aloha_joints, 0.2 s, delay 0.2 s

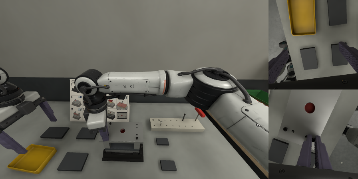R joints 101 -8 -92 79 -79 89 -16, 388 119 157, 0 0 -100, -98 -21 0, 9. L joints 133 75 -124 110 -78 93 -60, 393 394 179, 0 0 -100, 100 -4 0, 128. Torso joints 394. Base. Camera 160 -1 527, 86 -1 -51, -1 -100 0
[2.314, 1.310, -2.168, 1.917, -1.361, 1.626, -1.050, 1.00, 1.765, -0.137, -1.602, 1.372, -1.372, 1.552, -0.275, 0.07, 0.394, 0.000, 0.000, 0.000]

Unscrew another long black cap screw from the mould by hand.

[2.314, 1.311, -2.168, 1.918, -1.362, 1.626, -1.049, 1.00, 1.730, -0.137, -1.560, 1.371, -1.414, 1.590, -1.122, 0.00, 0.394, 0.000, 0.000, 0.000]
